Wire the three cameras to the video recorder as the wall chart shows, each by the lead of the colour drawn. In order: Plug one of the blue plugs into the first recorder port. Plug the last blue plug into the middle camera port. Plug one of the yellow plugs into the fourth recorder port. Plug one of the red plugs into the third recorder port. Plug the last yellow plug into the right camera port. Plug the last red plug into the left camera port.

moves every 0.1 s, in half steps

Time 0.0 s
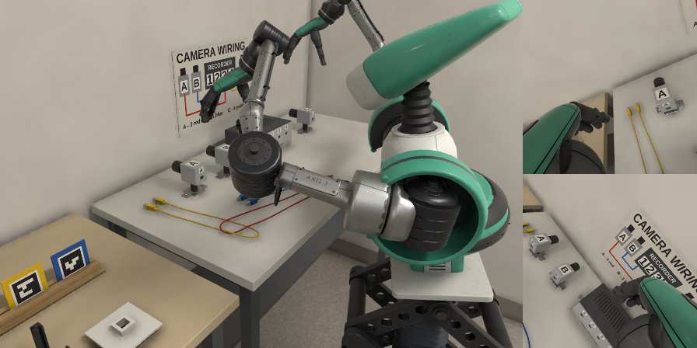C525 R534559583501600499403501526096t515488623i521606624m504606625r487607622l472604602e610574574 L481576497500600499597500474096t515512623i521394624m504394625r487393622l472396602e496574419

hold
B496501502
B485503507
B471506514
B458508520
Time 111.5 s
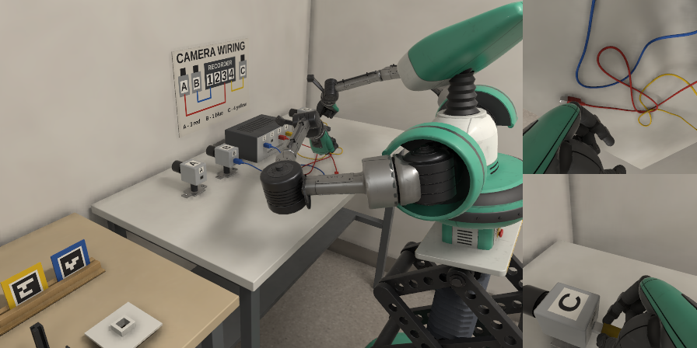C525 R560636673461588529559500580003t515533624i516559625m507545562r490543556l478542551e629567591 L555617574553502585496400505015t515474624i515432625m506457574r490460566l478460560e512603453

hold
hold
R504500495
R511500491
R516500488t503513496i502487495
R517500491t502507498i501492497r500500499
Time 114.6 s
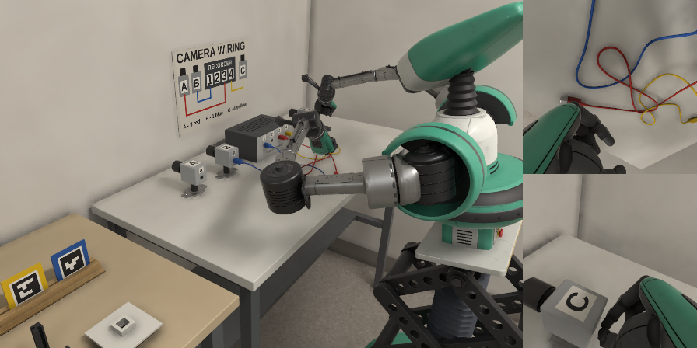C525 R559636674470593522554498584000t516539623i517553624m507544565r490542558l478541553e624570590 L555617574553502585496400505015t515474624i515432625m506457574r490460566l478460560e512603453

Rt499500502
Rt499503501i500497501
R509494498t500504500i501496500
R526486495500502500500i500497499
R498500501500500500500t501511497i502490497m500500498r500500498l500500499
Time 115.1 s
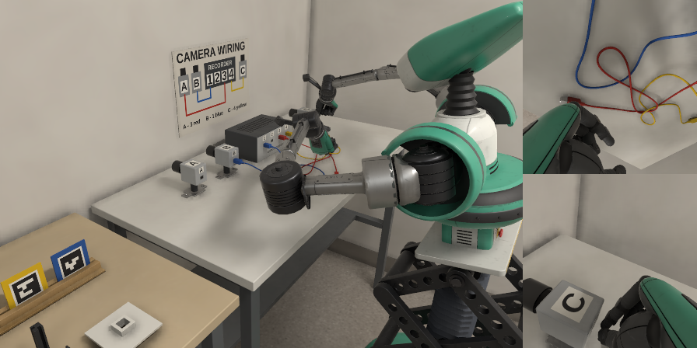C525 R560636674470593522554498584000t515540625i517553626m506544574r490540566l479539559e627568590 L555617574553502585496400505015t515474624i515432625m506457574r490460566l478460560e512603453

R483508501t502517494i503485494m500500497r500500497l500500497
Rt502518493i503482493m500500497r500500497
Rt502518493i502482492m500500497r500500497
Rm500500497r500500497l501501498
Rm500500497r500500497l501501498
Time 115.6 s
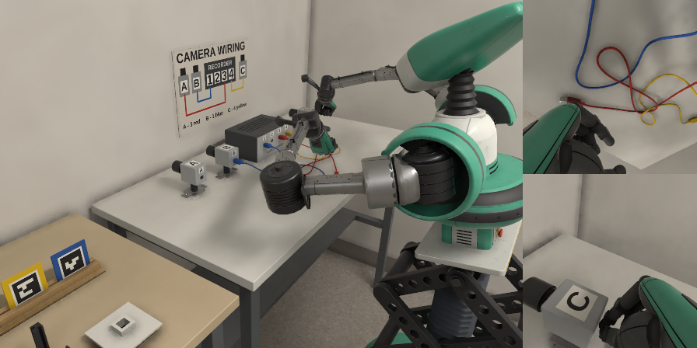C525 R559636674470593522554498584000t514543624i519551626m506544570r490540562l479540556e624570590 L555617574553502585496400505015t515474624i515432625m506457574r490460566l478460560e512603453

Rm500500497r500500497l501501498 B501501502
Rm500500497r500501497l500500498 B501501503
Rm500500497l500500498
Rm501500497r500501498l500500498
Rm501500497r500501498l500501498
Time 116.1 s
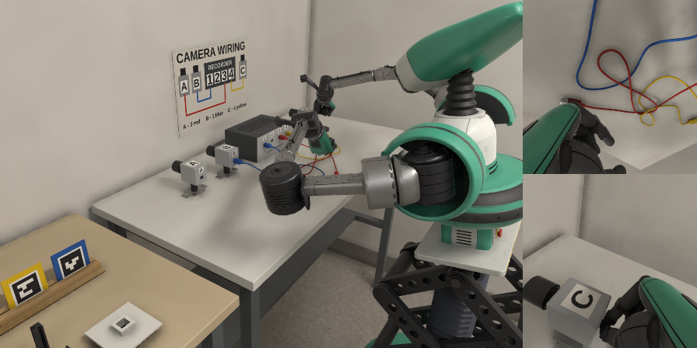C525 R558636674470593522554498584000t514543624i518551626m506544565r490541558l479541553e623570590 L554617573552502585496400505015t515474624i515432625m506457574r490460566l478460560e512603452

Rm500501498
Rr500501499
Rm500501499r500501499
hold
Rr499501499
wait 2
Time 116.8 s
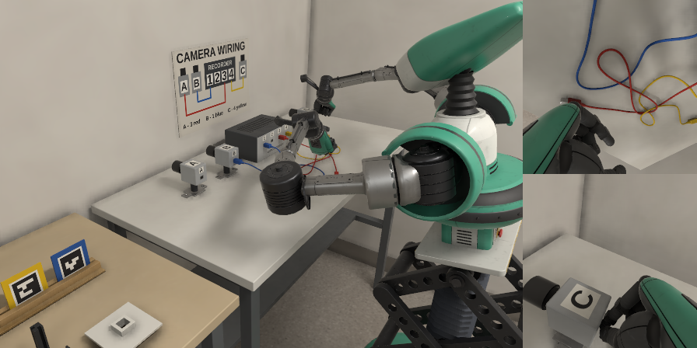C525 R558636674470593521554498584000t514543624i518551626m507545562r490543556l478542551e623570590 L554617573552502585496400505015t515474624i515432625m506457574r490460566l478460560e512603452

Rr500501500
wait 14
R520490496500502500500t502515494i501484493m500500501
R544480492500504500500t502505497i500494496m500499504r500499502l500499501
R570468488500508500500t501491500i498508500m500498508r500499505l501498506
R589460483500510500500t501484500i496516500m500499507r500498505l501498505
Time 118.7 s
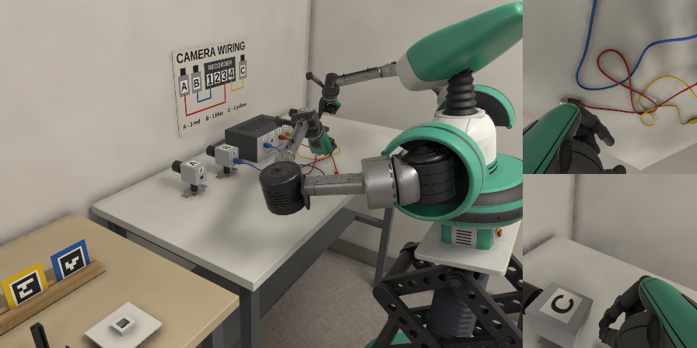C525 R565633672470593523556498583000t515541624i519553625m507544566r490542558l478540553e632565591 L554617573552502585496400505015t515474624i515432625m506457574r490460566l478460560e512603452

R602454480500512500500t500485501m499500506
R608452480498514499500i498509500m499500505r500500502l500500502
R604456481498514499500i498503500r500500502l500500502
R595460482498514499500t500499500m500500502
R579468486498510499500r500500502l500500502
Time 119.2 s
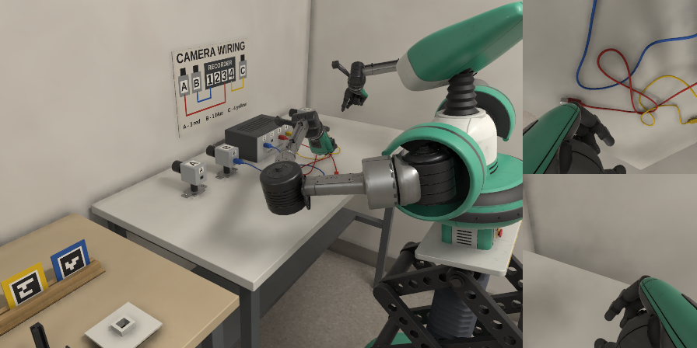C525 R591621668473593526565498576013t515527624i515567625m506543574r490541563l478539558e658560590 L554617573553502585496400505015t515474624i515432625m506457574r490460566l478460560e512603452

R564474488498508499500r500500502
R544480492
R529486494
R515494498501502498500r500499501
hold
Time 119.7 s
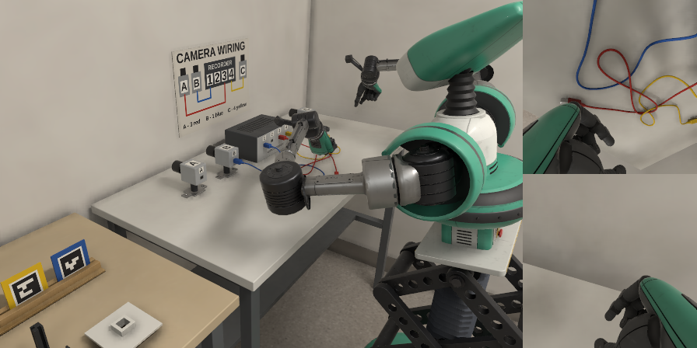C525 R601616666473593526568498574013t515527624i515567625m506543574r490541565l478539559e669562588 L554617573552502585496400505015t515474624i515432625m506457574r490460566l478460560e512603452

Rr500499501
hold
hold
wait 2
R499500498
hold
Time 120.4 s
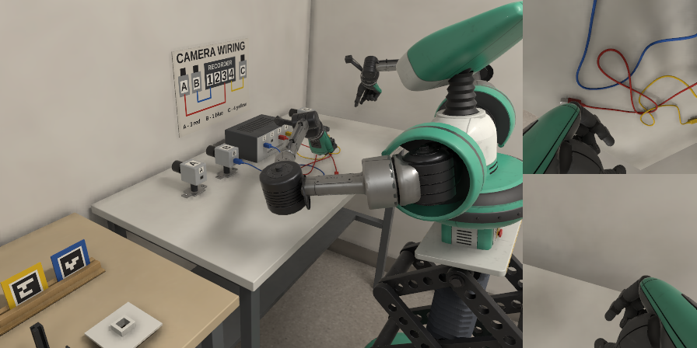C525 R601617666474593527568498573013t515527624i515567625m506543574r490540566l478539559e669562588 L554617573552502585496400505015t515474624i515432625m506457574r490460566l478460560e512603452

hold
hold
B502501505
B507504518
R498498499 B515509535
B521514551
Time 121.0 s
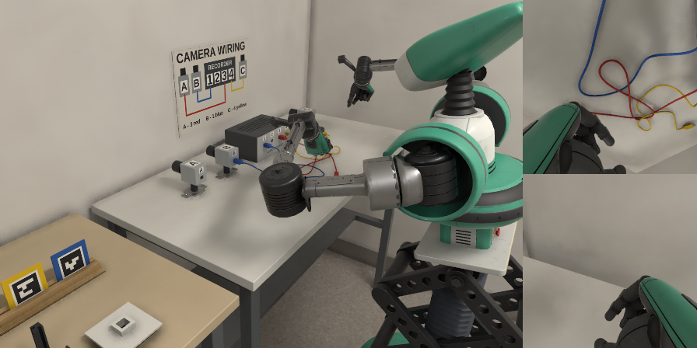C525 R590616665472593525564498577013t515527624i515567625m506543574r490540566l478539559e659562590 L547616570548502588496400505015t515474624i515432625m506457574r490460566l478460560e509603447

B525517561
B526517563
B524516558
B519513547
B512508530
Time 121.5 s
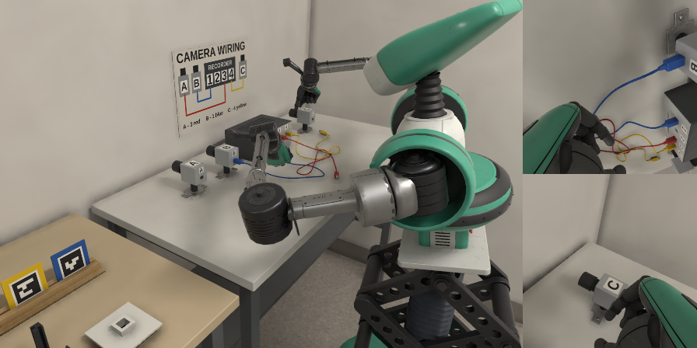C525 R535617653469593520548498588013t515527624i515567625m506543574r490540566l478539559e620562594 L512617552530502596494400504015t515474624i515432625m506457574r490460566l478460560e502603424

hold
hold
hold
hold
hold
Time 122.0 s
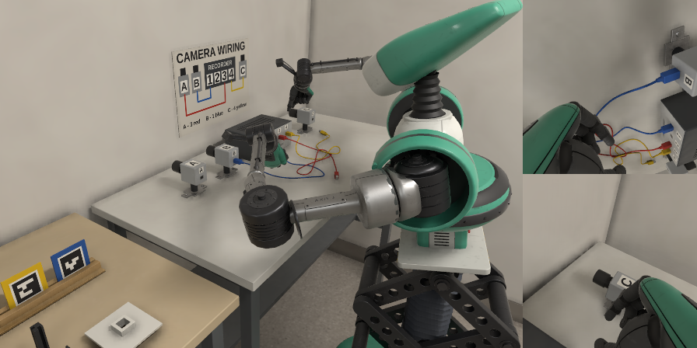C525 R530616651468593519546498589013t515527624i515567625m506543574r490540566l478539559e616562595 L510617550527502596495400504015t515474624i515432625m506457574r490460566l478460560e501603421

hold
hold
hold
R520494510
R540488518
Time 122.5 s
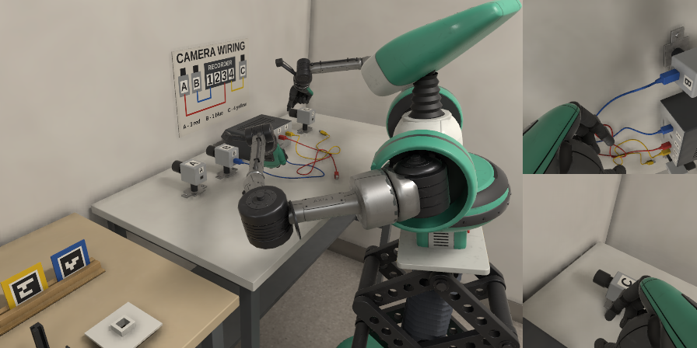C525 R531616652468593519546498589013t515527624i515567625m506543574r490540566l478539559e617563595 L509617549527502596495400504015t515474624i515432625m506457574r490460566l478460560e501603421

R566488530
R583496535500502500500
R586512532502506501500
R576524525503514503500
R560534516508530507500
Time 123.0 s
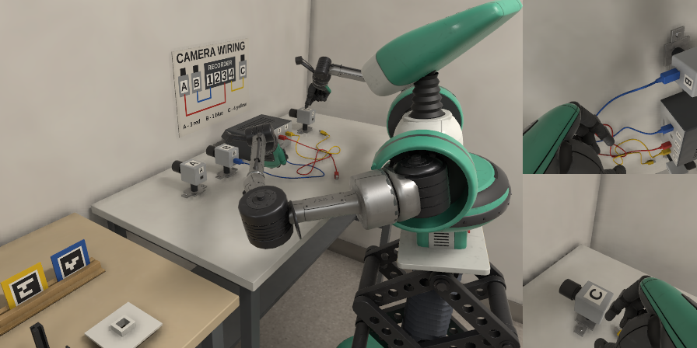C525 R550616660467592521549498587013t515527624i515567625m506543574r490540566l478539559e632589596 L510617550528502596495400504015t515474624i515432625m506457574r490460566l478460560e501603422

R549540510514548510500
R542542506516556511500
R536542505515556513500e495492503
R530542505515552513500
R525544505514548510500
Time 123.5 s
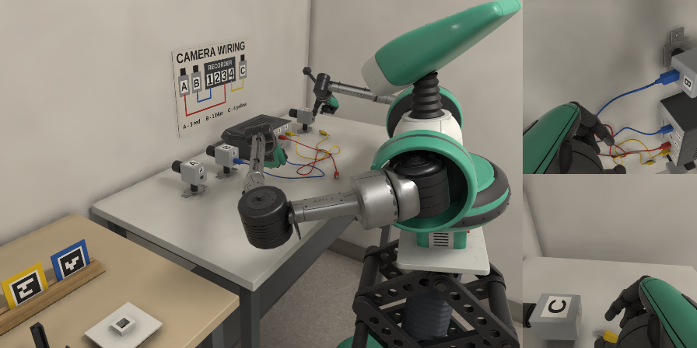C525 R560626662472586543580496560013t515527624i515567625m506543574r490540566l478539559e631597595 L509617549527502596495400504015t515474624i515432625m506457574r490460566l478460560e501602421

R522548504512546510500
R518554503512544510500
R514558502510536509500
R512552502508528507500
R508540500505520504500
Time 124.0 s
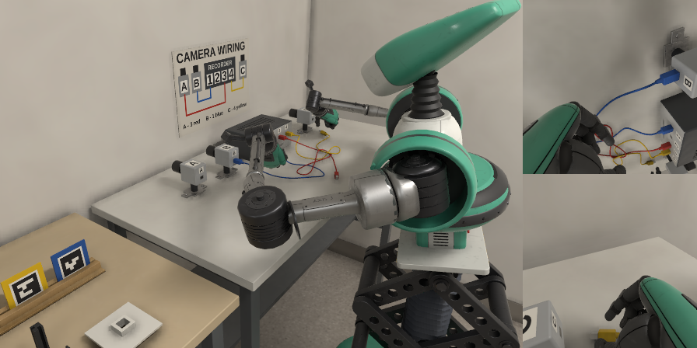C525 R565639664484578560596499527013t515527624i515567625m506543574r490540566l478539559e625608594 L509617550527502596495400504015t515474624i515432625m506457574r490460566l478460560e501603422

R504528499503514503500
R502514499
hold
hold
R500498500
R500498500500498500500
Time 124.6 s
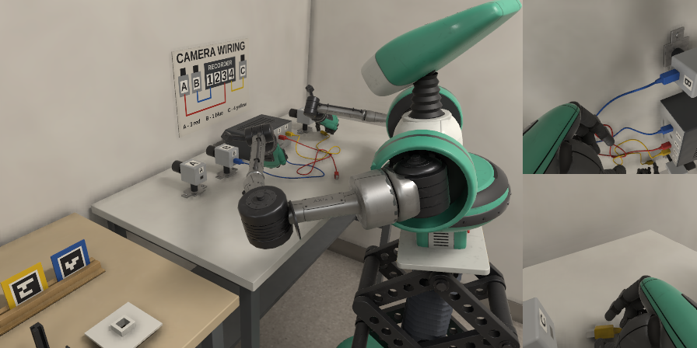C525 R566644664488577563598500519013t515527624i515567625m506543574r490540566l478539559e623611594 L509617549527502596495400504015t515474624i515432625m506457574r490460566l478460560e501603421

R500494500500492500500
R502490499500482500500
R505490497500476500500
R504496495500472500500e544442505
R499500496500474500500e535462500
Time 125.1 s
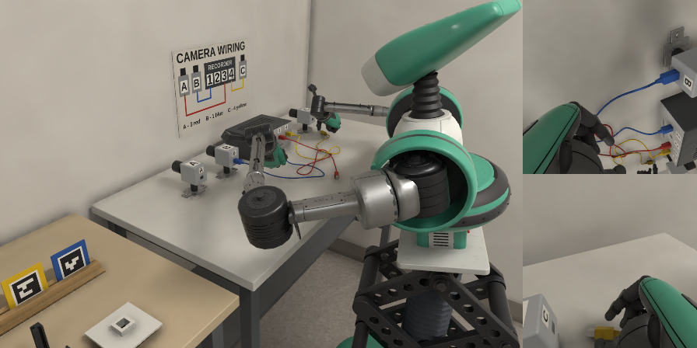C525 R567642664478576561594500534013t515527624i515567625m506543574r490540566l478539559e631603594 L509617549528502596495400504015t515474624i515432625m506457574r490460566l478460560e501603422

R497500495500478500500e529498492
R501502498498480499500
R502500499500482500500
R502500499500486500500
R503500497500490500500
